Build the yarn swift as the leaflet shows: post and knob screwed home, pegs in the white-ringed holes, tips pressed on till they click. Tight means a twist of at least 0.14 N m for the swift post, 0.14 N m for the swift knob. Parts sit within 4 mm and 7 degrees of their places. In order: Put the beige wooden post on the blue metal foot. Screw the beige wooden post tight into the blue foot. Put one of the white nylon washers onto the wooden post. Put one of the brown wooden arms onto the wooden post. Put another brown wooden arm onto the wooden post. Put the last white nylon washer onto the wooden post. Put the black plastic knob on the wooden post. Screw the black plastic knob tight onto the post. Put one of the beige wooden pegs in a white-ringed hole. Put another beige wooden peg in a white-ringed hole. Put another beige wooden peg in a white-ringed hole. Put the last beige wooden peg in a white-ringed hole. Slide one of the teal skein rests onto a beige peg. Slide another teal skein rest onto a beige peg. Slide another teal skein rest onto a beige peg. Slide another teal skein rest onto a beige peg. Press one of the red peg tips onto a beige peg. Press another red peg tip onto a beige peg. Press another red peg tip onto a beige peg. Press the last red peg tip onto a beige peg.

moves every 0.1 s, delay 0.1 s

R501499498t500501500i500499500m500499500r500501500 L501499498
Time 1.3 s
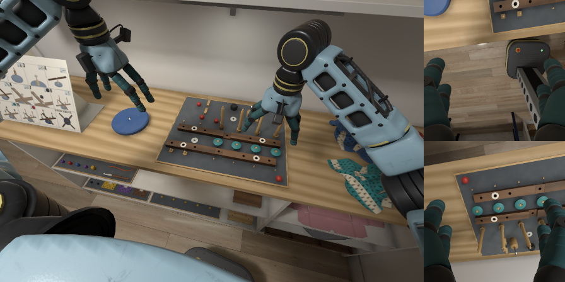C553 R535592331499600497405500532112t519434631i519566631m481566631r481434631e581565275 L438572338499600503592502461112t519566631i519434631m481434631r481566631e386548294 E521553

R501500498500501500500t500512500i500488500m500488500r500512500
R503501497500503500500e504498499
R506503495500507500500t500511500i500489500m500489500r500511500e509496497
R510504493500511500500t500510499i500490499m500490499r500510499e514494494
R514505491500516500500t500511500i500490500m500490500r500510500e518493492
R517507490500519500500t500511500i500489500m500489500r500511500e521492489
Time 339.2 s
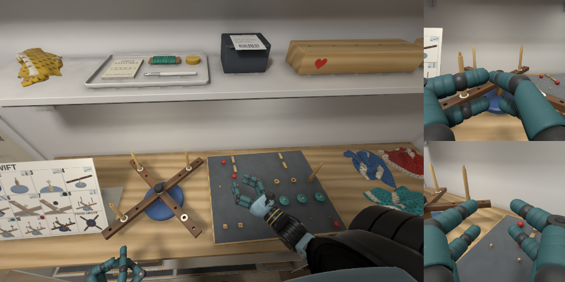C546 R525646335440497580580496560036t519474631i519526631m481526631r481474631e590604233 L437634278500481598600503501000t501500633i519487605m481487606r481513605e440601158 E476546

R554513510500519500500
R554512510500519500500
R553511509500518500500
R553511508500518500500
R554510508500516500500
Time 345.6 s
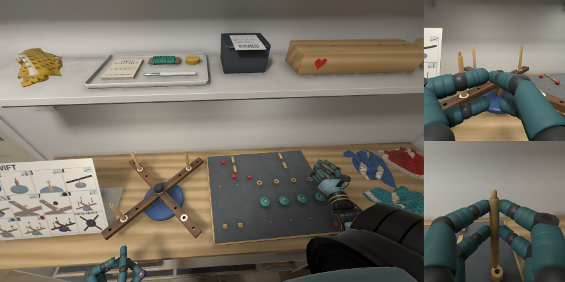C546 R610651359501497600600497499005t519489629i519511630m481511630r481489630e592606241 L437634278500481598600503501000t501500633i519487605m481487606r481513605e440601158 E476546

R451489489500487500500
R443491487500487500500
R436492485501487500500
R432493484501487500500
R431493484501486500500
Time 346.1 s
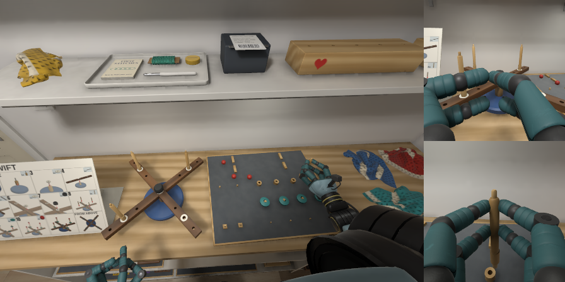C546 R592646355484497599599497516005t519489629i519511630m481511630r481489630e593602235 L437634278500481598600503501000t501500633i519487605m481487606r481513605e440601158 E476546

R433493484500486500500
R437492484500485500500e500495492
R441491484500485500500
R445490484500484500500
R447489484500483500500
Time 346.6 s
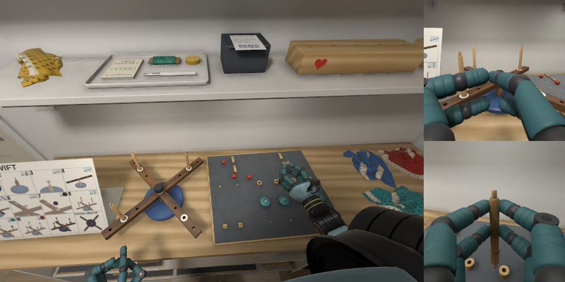C546 R566643349467497594594497533005t519489629i519511630m481511630r481489630e592601231 L437634278500481598600503501000t501500633i519487605m481487606r481513605e440601158 E476546

R447489484500483500500
R447489484500483500500
R447488484500483500500
R448488484500483500500
R448489483500482500500
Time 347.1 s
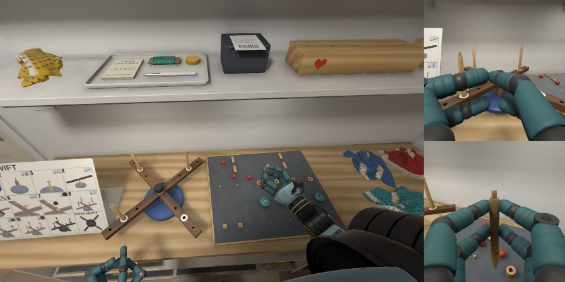C547 R550640342448497586586497552005t519489629i519511630m481511630r481489630e601598231 L441634278500481598600503500000t501500633i519487605m481487606r481513605e444602158 E476546

R448490482500482500500
R448491482500483500500
R447492482501483500500
R448493481501483500500
R448495480500483500500
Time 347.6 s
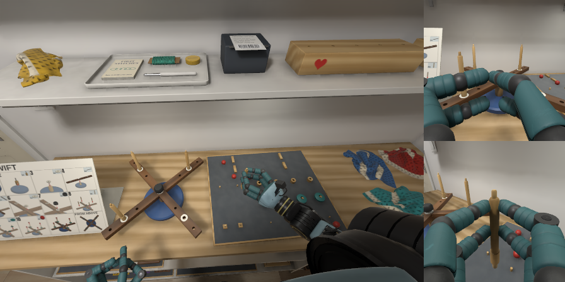C547 R529636335431497572572497569005t519489629i519511630m481511630r481489630e605597237 L441634278500481598600503500000t501500633i519487605m481487606r481513605e444602158 E476546

R449497479500482500500
R450498479500482500500
R450499478500481499500e502506534
R451500478500481499500
R451501477500480499500
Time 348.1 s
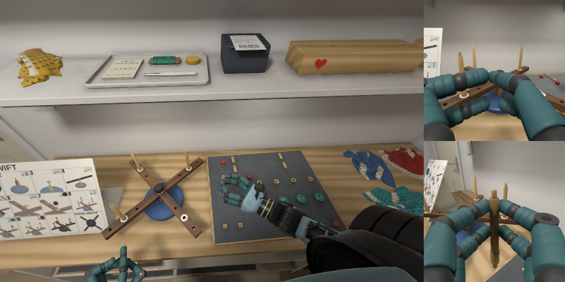C547 R509634326417496555555497583005t519489629i519511630m481511630r481489630e606599247 L441634278500481598600503500000t501500633i519487605m481487606r481513605e444602158 E476546

R452501475500480500500
R452502474500479499500
R454503473500479499500
R457503474500480499500t500516492i500472483m500471482
R461504477500483499500
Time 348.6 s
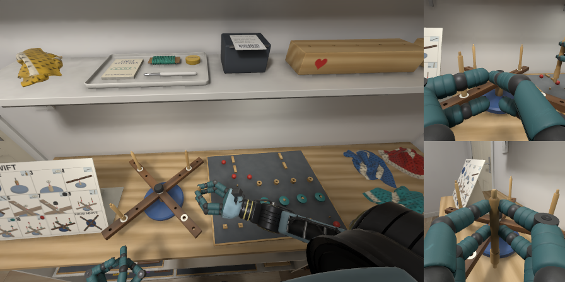C546 R485634317405496532532497595005t519489629i519511630m481511630r481489630e599602263 L437634278500481598600503501000t501500633i519487605m481487606r481513605e440601158 E476546

R470503482500486499500
R479503487500490499500
R488501492
hold
hold
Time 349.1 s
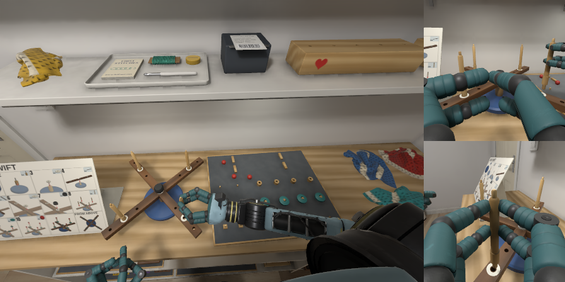C546 R473635310401497516516497599005t519489629i519511630m481511630r481489630e595604273 L437634278500481598600503501000t501500633i519487605m481487606r481513605e440601158 E476546

R499500499500499500500
hold
hold
hold
R499501500
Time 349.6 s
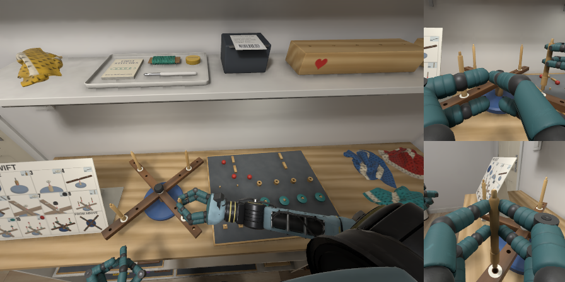C546 R473635309401497514515497599005t519489629i519511630m481511630r481489630e594604274 L437634278500481598600503501000t501500633i519487605m481487606r481513605e440601158 E476546

R498503500
R498504499
R498504499
R499505499
R499506500
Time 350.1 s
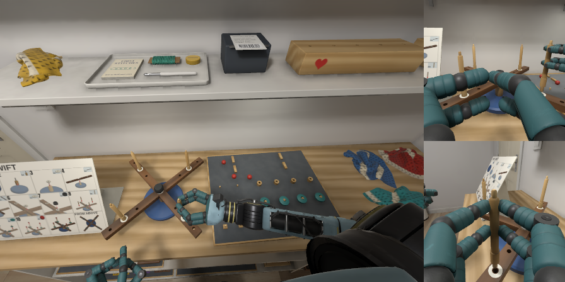C546 R472636309401497514515497599005t519489629i519511630m481511630r481489630e594604274 L437634278500481598600503501000t501500633i519487605m481487606r481513605e440601158 E476546

R500507500
R500507500
R500507499
R500507499
R500507499
